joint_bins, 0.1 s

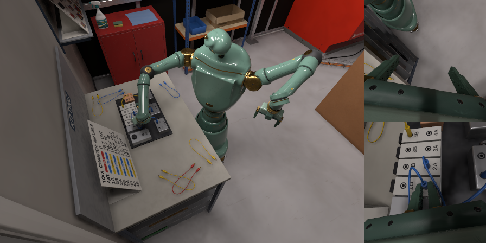R joints 104 29 -122 69 -139 123 -73, 544 -374 920, -23 -61 -76, -93 37 -2, 12. L joints 24 137 -13 127 163 -92 43, 283 393 1118, -14 -3 -99, 1 100 -3, 110. Torso joints 304. Base. Camera 1112 326 2020, -52 -30 -80, -51 86 0

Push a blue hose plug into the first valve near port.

127 128 128 127 128 127 128 0 127 128 129 128 128 128 128 255 128 128 128 128
